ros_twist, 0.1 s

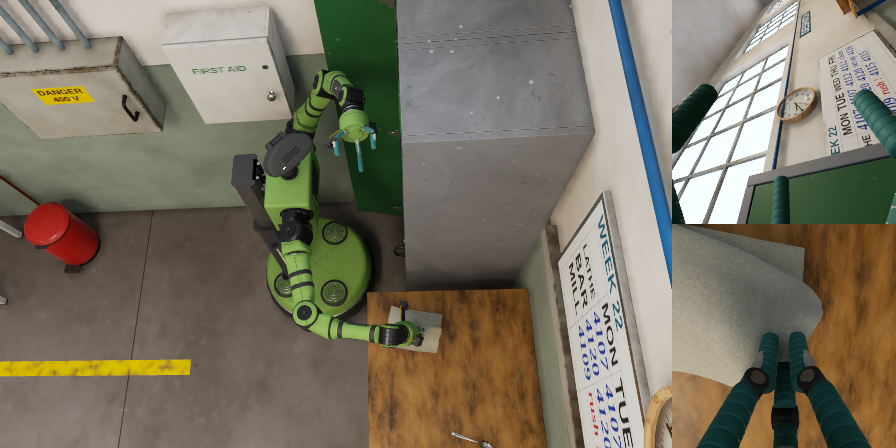R 486 -531 116, 42 25 -87, 75 44 49, 10. L 328 -194 758, 9 -98 18, 10 -17 -98, 102. Camera 445 -985 2159, -11 39 -91, 99 1 -12

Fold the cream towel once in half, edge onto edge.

right_twist: {linear: {x: 0.000, y: 0.000, z: 0.000}, angular: {x: 0.00, y: 0.00, z: 0.00}}
right_gripper: {position: 0.005}
left_twist: {linear: {x: 0.000, y: 0.000, z: 0.000}, angular: {x: 0.00, y: 0.00, z: 0.00}}
left_gripper: {position: 0.102}
